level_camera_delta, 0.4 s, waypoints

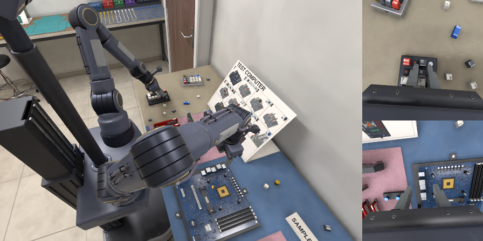R 156 638 384, 0 100 0, 31 0 -95, 47. L -130 728 882, 49 86 16, 31 0 -95, 18. Base. Camera 770, -2 74 67, 100 2 0

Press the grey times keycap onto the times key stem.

R500500500 L500501500500500500510 B500500500
